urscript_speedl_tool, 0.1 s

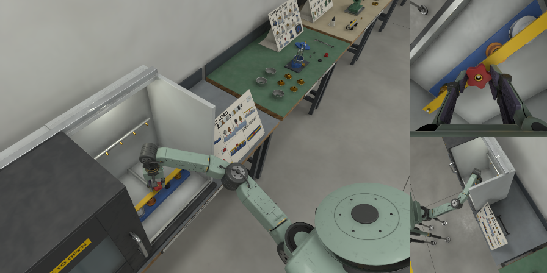R -228 1152 672, 0 100 0, -98 0 -18, 43. Base. Camera 1283, 0 76 64, 100 0 0

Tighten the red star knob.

speedl(in_tool([0.002, 0.009, 0.000, 0.00, 0.01, 2.17]), a=5)
rq_move(183)
set_base([0.000, 0.000, 0.00])
